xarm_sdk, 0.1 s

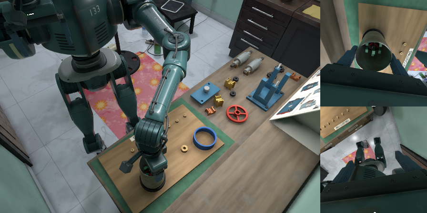R 246 -109 420, 0 0 -100, 0 -100 0, 110. L 589 53 139, 0 0 -100, -100 -8 0, 83. Base. Camera 842 -41 808, -54 26 -80, 43 90 1
right.set_servo_cartesian([245.8, -108.9, 420.4, -180.0, 0.0, 0.0])
right.set_gripper_position(850)
left.set_servo_cartesian([589.1, 53.0, 138.9, -180.0, -0.1, -85.4])
left.set_gripper_position(638)
base.move(0.0, 0.0, 0.0)

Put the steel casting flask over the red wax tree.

right.set_servo_cartesian([245.5, -109.0, 419.9, -180.0, 0.0, 0.0])
left.set_servo_cartesian([589.1, 53.0, 135.9, -180.0, -0.1, -83.4])
left.set_gripper_position(594)
base.move(-0.2, 0.1, 0.0)
